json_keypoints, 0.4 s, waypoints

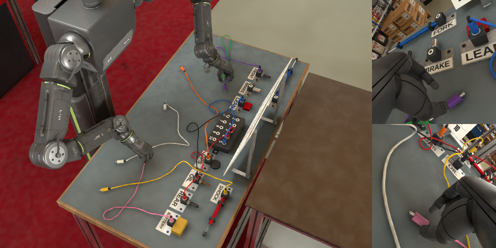R 300 -171 29, 0 0 -100, 99 11 0, 11, tips 13 22 105, 13 56 106, 5 36 62, -9 33 56, -18 33 50. L 423 337 52, 0 0 -100, -89 -46 0, 13, tips 13 -22 105, 13 -57 105, 5 -37 62, -9 -34 55, -17 -33 50. Base. Camera 900 -897 1381, -31 55 -78, 89 46 -3
{"right": {"points": [299.5, -170.4, 148.8, 284.0, -172.4, 28.8, 315.1, -168.9, 28.8], "thumb": [12.6, 22.4, 104.6], "index": [12.9, 56.4, 105.6], "middle": [4.9, 36.2, 62.1], "ring": [-8.6, 33.5, 55.8], "little": [-17.9, 32.7, 49.8]}, "left": {"points": [423.7, 336.8, 171.7, 408.9, 329.8, 51.7, 437.8, 344.9, 51.7], "thumb": [13.1, -21.5, 104.6], "index": [12.9, -56.6, 105.3], "middle": [4.8, -36.7, 62.4], "ring": [-8.7, -34.0, 55.5], "little": [-17.4, -32.7, 49.6]}, "base": [0.0, 0.0, 0.000]}

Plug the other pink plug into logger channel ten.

{"right": {"points": [298.3, -171.4, 131.5, 282.7, -173.4, 11.5, 313.7, -170.1, 11.5], "thumb": [12.8, 21.6, 104.4], "index": [12.1, 56.4, 105.7], "middle": [4.7, 36.4, 61.6], "ring": [-8.7, 33.4, 55.9], "little": [-17.4, 32.8, 49.1]}, "left": {"points": [423.8, 336.6, 171.5, 409.0, 329.7, 51.5, 437.9, 344.9, 51.5], "thumb": [13.3, -20.3, 104.4], "index": [12.2, -57.0, 105.3], "middle": [4.7, -36.8, 61.8], "ring": [-8.8, -34.5, 55.1], "little": [-17.7, -33.1, 49.3]}, "base": [0.0, -0.7, 0.000]}
